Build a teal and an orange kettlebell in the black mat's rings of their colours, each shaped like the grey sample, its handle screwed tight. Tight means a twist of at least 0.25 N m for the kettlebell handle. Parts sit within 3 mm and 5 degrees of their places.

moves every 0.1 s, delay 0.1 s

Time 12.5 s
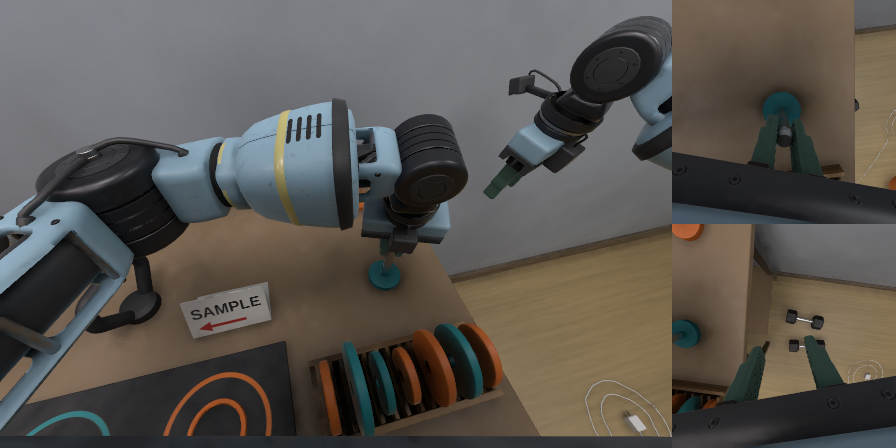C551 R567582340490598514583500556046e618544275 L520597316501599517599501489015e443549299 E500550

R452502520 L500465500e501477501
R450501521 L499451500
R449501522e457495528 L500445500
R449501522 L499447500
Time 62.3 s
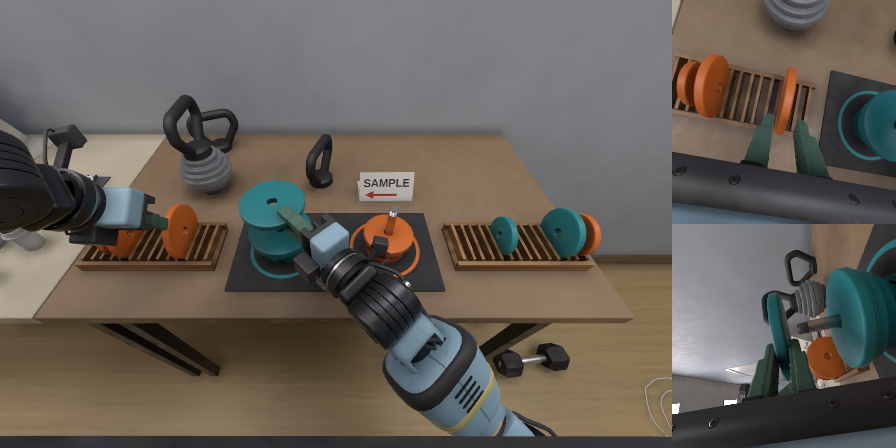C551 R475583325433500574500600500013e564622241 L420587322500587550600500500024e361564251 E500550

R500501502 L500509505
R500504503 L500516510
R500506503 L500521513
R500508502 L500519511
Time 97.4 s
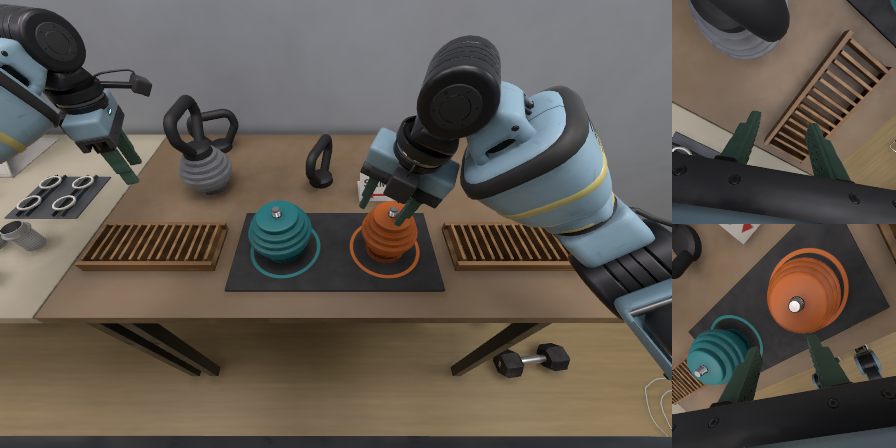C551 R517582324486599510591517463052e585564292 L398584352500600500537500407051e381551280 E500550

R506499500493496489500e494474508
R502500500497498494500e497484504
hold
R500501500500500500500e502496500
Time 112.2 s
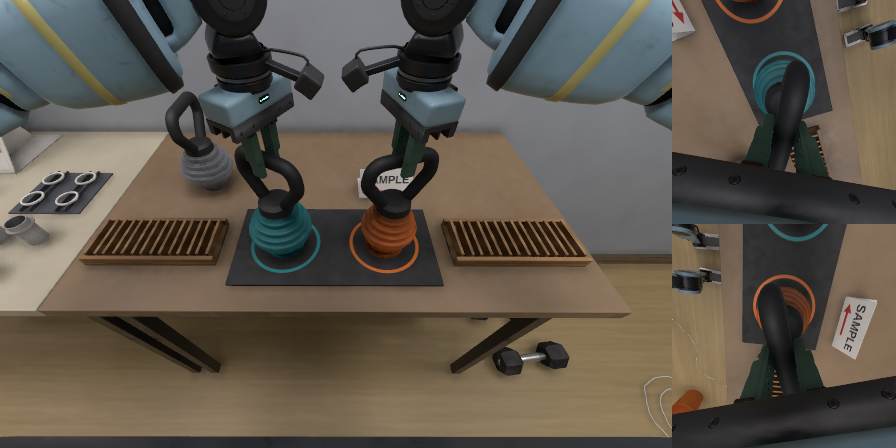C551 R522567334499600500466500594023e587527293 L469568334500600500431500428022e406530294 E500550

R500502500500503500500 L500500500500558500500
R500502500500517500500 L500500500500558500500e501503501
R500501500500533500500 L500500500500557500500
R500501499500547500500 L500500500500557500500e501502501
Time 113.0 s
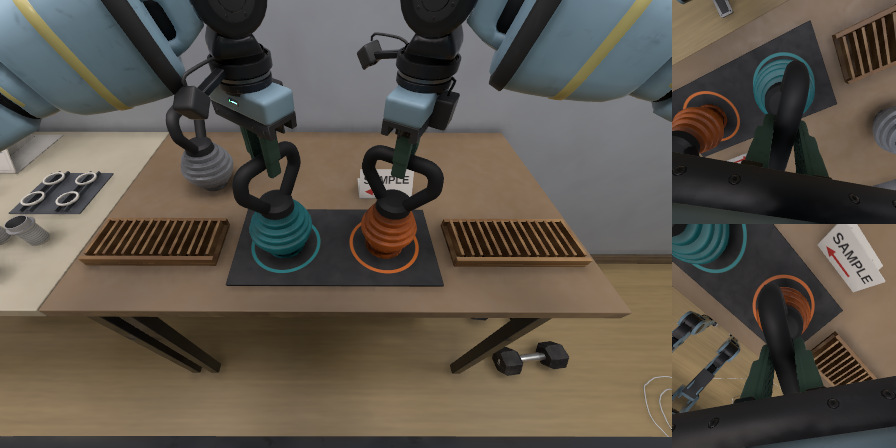C551 R522567334499600500569500572023e587525293 L469568334500600500427500568022e406532294 E500550

R501501500501557500500e501493498 L501501500500505500540
R501501500501558499500 L501501500500501500500
R501501500501558499500
R501500500501557499500e500494498 L500501500
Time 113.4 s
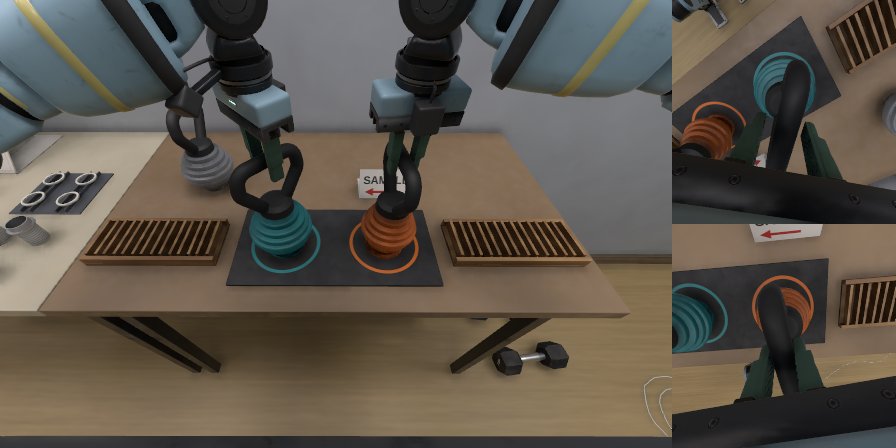C551 R522568334500600501600500492023e587523292 L469569334500600500431500572055e406533294 E500550

R501500500501557499500
R501500500501558500500e499491498 L500499500500498500500
R501500500501558500500 L500497500500494500500
R501500500501557499500 L500489500500476500500
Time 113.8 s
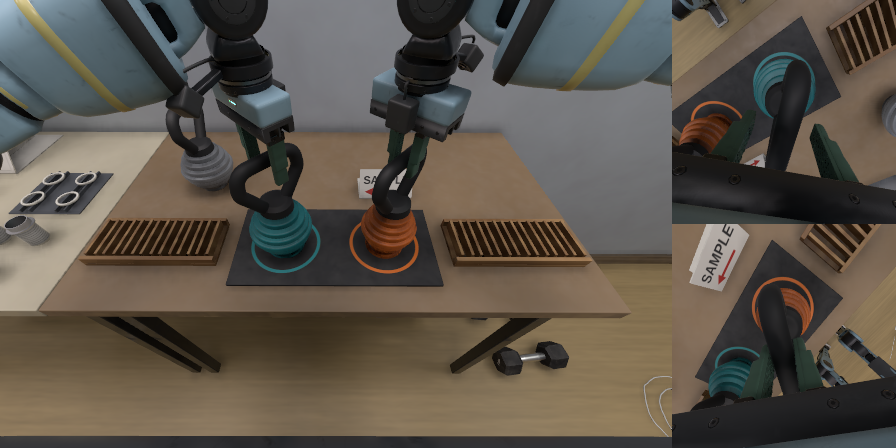C551 R522568334500600500558500418023e586520292 L469568334500600500428500569062e406532294 E500550

R501500500501555499500e499492498 L500481500500458500500e502477496
R501500499501548499500 L501478500500447500500e500471494
R501500499501537499500 L500481500500443500500e502479496
R501500500501521499500 L500490500500443500500e501491498
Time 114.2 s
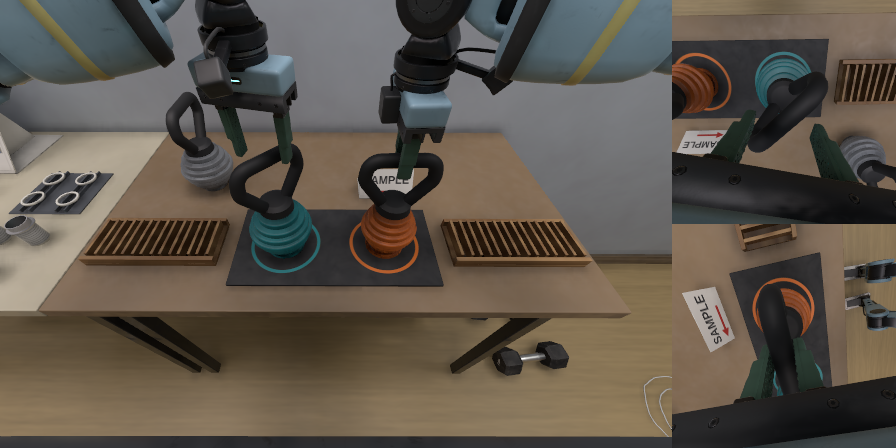C551 R522568334501600499489499401023e586517291 L469560334500600500400500502062e407523293 E500550

R501502500501507499540 L500497500500442500500e499494498
L500500500500442500500
L500500500500442500500
R500500500500499500500 L500500500500442500500e500494498
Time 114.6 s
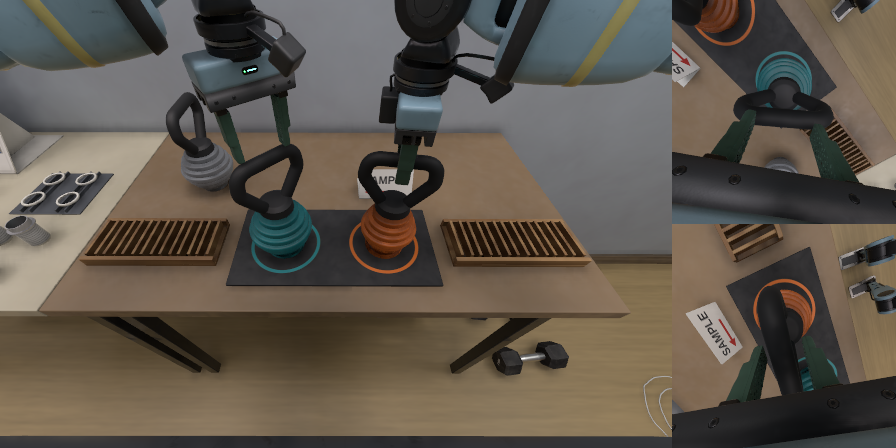C551 R523569334501600500483500401056e586517291 L469560334500600500435500424062e407521292 E500550

L500500500500442500500
R500499500500499500500 L500500500500442500500e501492498
R500496500500494500500 L500500500500443500500
R500489500500476500500 L500499500500443500500e501492498
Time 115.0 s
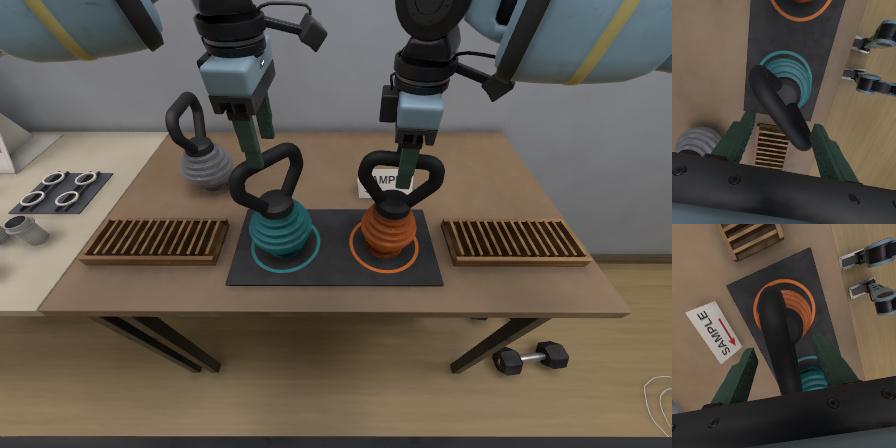C551 R523568334501600500487500401063e586517291 L469559334500600501516501401062e407518291 E500550

R500481501500457500500 L500500500500442500500
R500479500499447500500 L500500500500442500500e501491497
R499483500499444500500e498498500 L500501500500442500500
R499490500499443500500e499500500 L500500500500442500500
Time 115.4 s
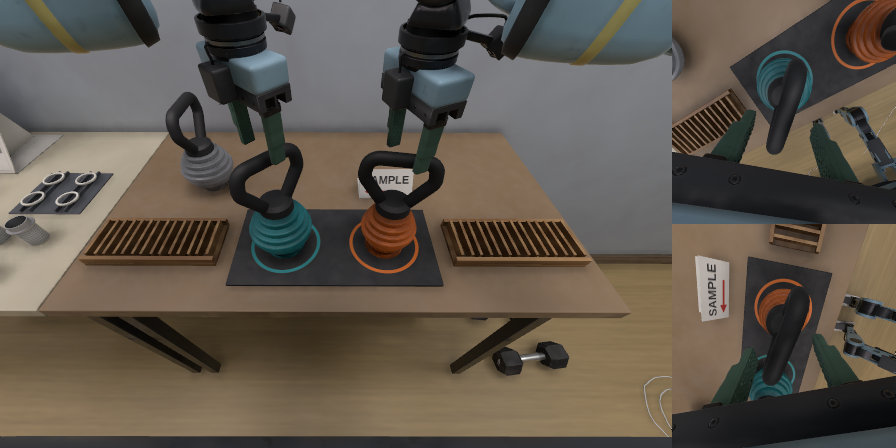C551 R522560334501600500558500418063e585516291 L469559334500600500587500450062e407514290 E500550

R500496500500442500500e501504501 L500499500500442500500
R500500500499442500500e501507502 L500500500500442500500
R500500501499442500500 L500499500501442500500
R500501500500442500500 L500501500500443499500
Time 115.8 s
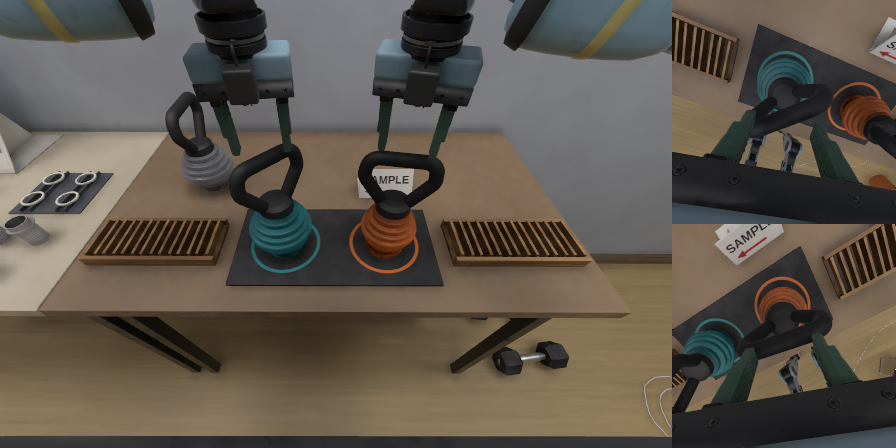C551 R522559334500600501600500492063e585519292 L469559334499600500594501535062e408511289 E500550

R500501500500442500500e501506502 L500501500500443499500e501491496
R500500500499442499500 L500502500500442500500
R500499500499442499500 L500504499500442500500
R499500500499443500500e500505501 L500513500500444500500e501495498
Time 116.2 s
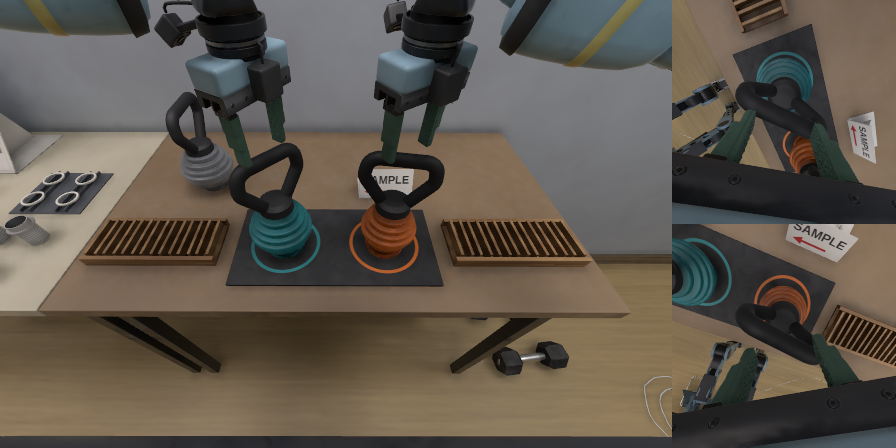C551 R522559334499600501569500572063e585522293 L469560334500600500533500594062e408507287 E500550

R499500500499443500500 L499520500500450500500e501497499
R500500500500442500500 L500519500500469500500
R500500500500442500500 L500513500500491500460
R500500500499442500500e499504501 L500507500500518500460
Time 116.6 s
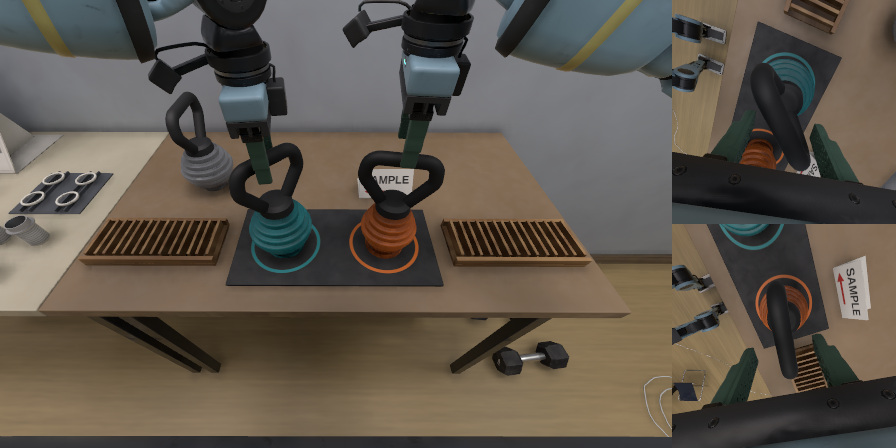C551 R522559334499600500489500599063e585525293 L469568334500600500486500599062e409508287 E500550

R500501500499442500500 L500502500500541500460
R500500500500442500500 L500500500500553500460e497508503
R500500500500442500500 L500500500500557500465
R500500499499442500500 L500500499500558500500
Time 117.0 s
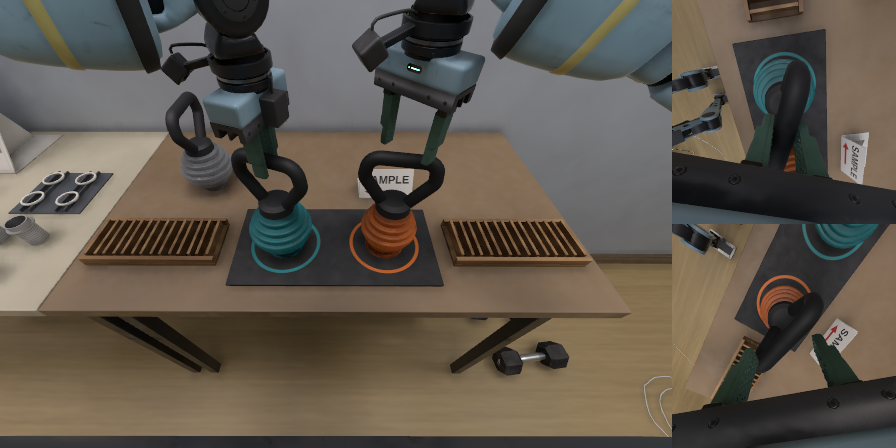C551 R522559334499600499416500555063e584527294 L469569334500600500555500583023e407512289 E500550

R500501499499443500500e499503501 L500500500500558500500e498508502
R500501500500443500500 L500500500500558500500
R501504500500442500500e499501501 L500500499500557500500
R500513500499444500500e504499498 L500501499500557500500
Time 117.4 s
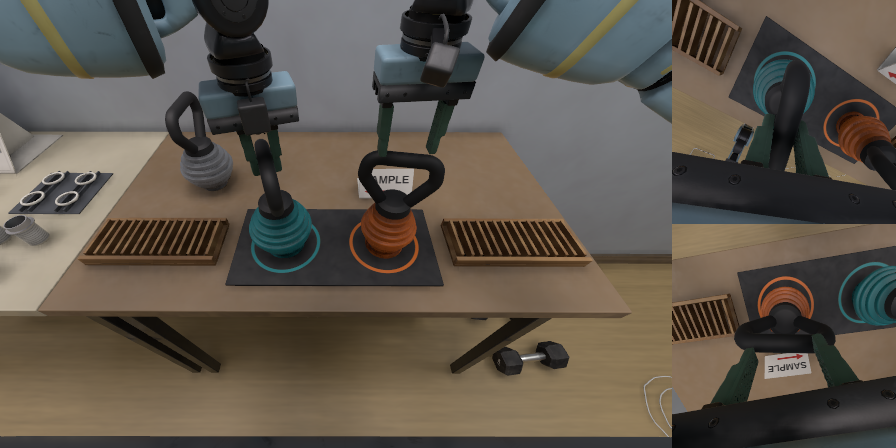C551 R522560334500600499404500471063e584528294 L469568334500600500599500510022e406515290 E500550

R500520500500450500500e505503499 L500501499499557500500e499507502
R501519499500468500500 L500501499499557500500
R501514500500491500460 L500502499499558500500e499507502
R500507500500519500460 L500502499499558500500
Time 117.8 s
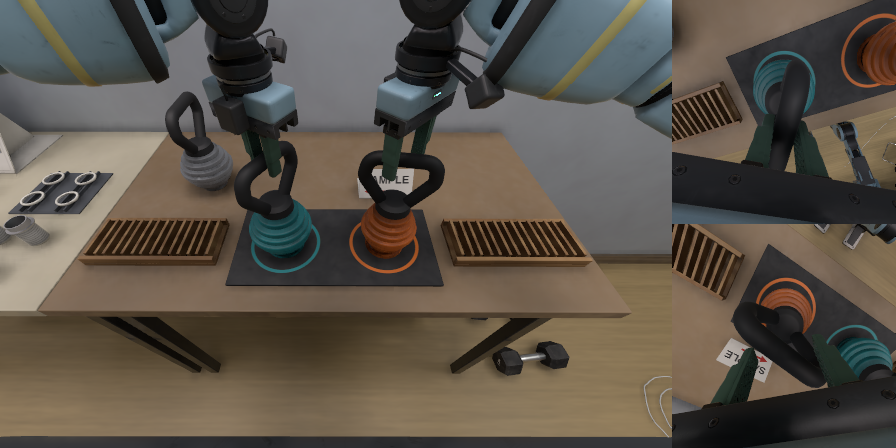C551 R523567334501600499429500430054e586530294 L469568334500600500571500430022e406519291 E500550

R499502500500541500460 L500501499500557500500
R499500499501553500490e501496499 L500501499500557500500e501507503
R500500499501553500472 L500501500499553500500
R500499500500533500500 L500501500500533500500
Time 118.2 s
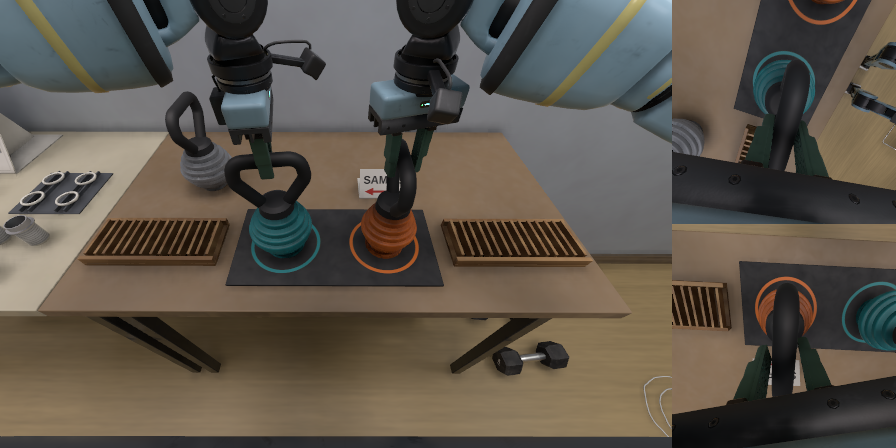C551 R522568334500600499400500493025e586529294 L469569334500600500494500400022e406522292 E500550

R500499500500511500500 L500501500500512500500
R500499499500502500500
hold
hold
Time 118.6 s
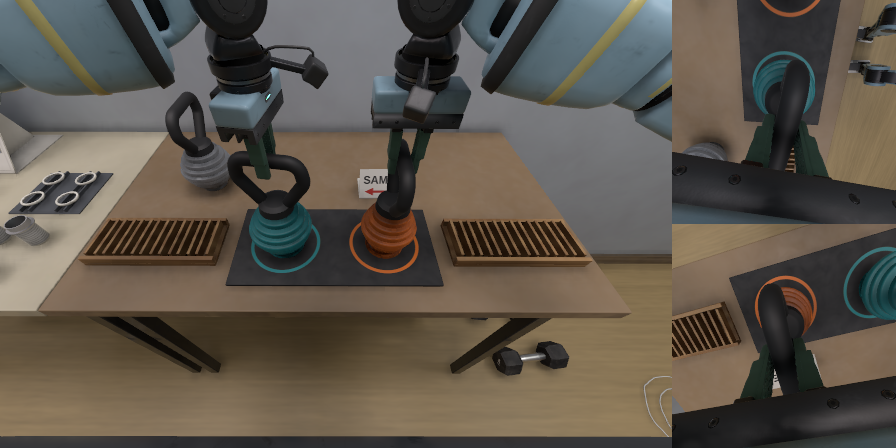C551 R522568334500600499400500504023e586529294 L469569334500600500483500401022e406523292 E500550

hold
R500499499500523500500e501496499 L500501500500524500500e500500500
R500500499500548500500 L500501500500548500500
R500500499501557500500 L500501500500557500500
R500500499501557500500e502495498 L500501500500557500500e501505502
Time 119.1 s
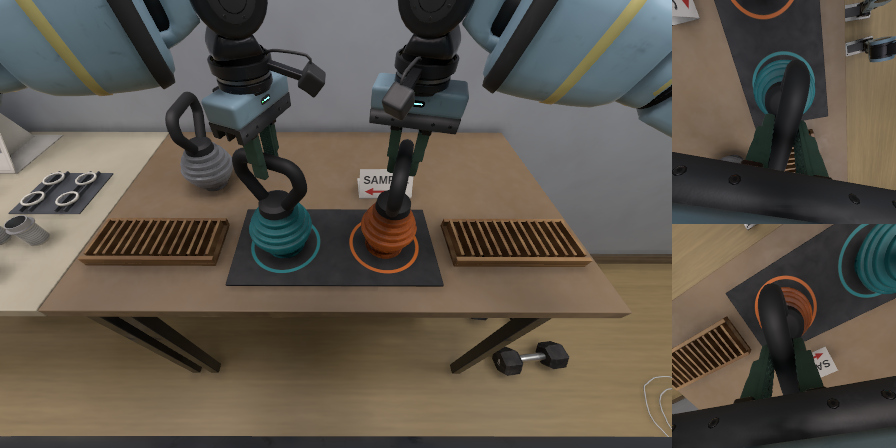C551 R522568334499600499412500548023e586528294 L469569334500600500441500419022e406525292 E500550

R500501499501557500500 L500501500500557500500
R500501499501558500500e502495498 L500501500500557500500e500503501
R500501500501558500500 L500501500500558500500
R500502500501557500500e500494499 L500501500500558500500
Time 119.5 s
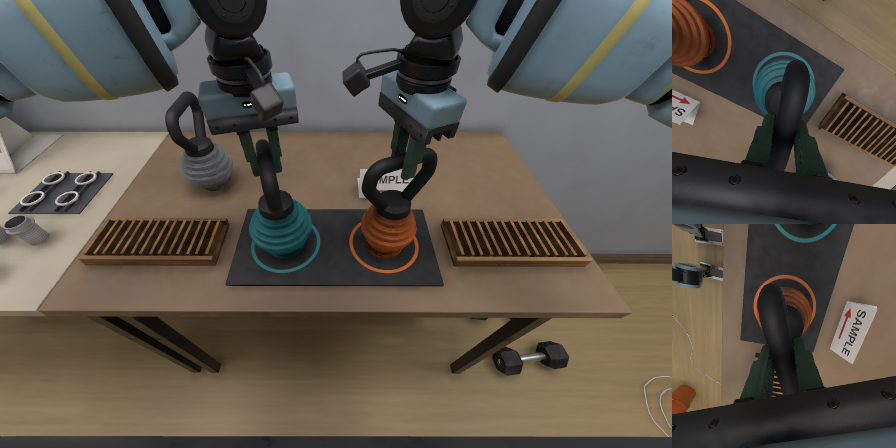C551 R522568334499600500481500598023e587526293 L469569334500600500400500494022e406526293 E500550

R500502500501557500500 L500501500500556500500
R501501500501558500500 L500501500500551500500e501503501
R501501500500558500500e499493499 L501500500500533500500
R501501500501557500500 L501500500500514500500
